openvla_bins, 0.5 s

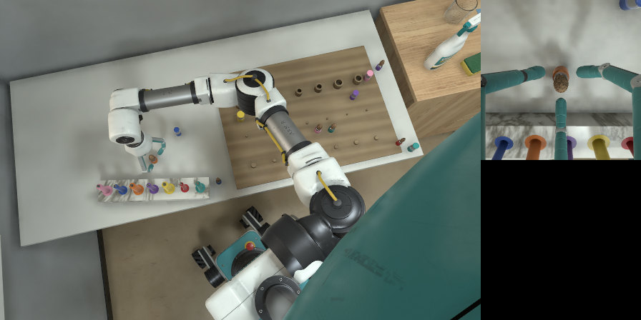R -305 -10 1213, 0 26 97, 88 45 -12, 46, tips 0 -29 200, 25 15 199, -25 15 199. Base. Camera 1212, 0 -26 -97

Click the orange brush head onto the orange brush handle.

128 133 144 128 128 128 41 128 138 126 118 123 126 138 122 126 128 128 128
